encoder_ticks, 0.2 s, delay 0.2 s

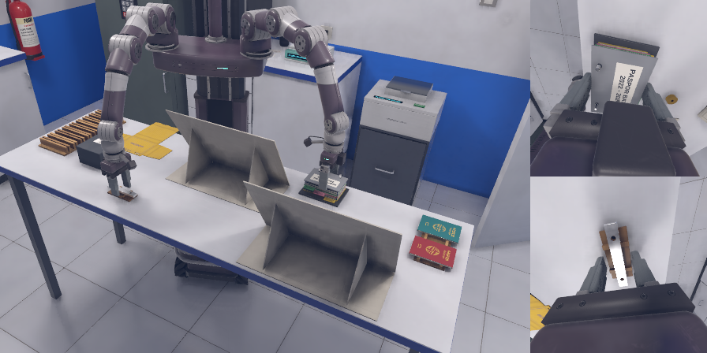R joints 2 80 17 49 0 35 108, 552 -209 29, -1 0 -100, 94 -35 -1, 46. L joints 41 73 14 64 0 29 27, 420 503 61, 0 0 -100, 93 -38 0, 91. Torso joints 859. Base. Camera 1700 408 915, -82 -8 -56, -12 99 3
2076,2953,2245,2604,2047,2441,3280,46,2517,2873,2208,2776,2049,2382,2350,91,859,0,0,2048

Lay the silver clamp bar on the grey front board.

2075,2958,2245,2601,2047,2436,3281,46,2517,2874,2209,2776,2050,2381,2350,94,859,0,0,2048
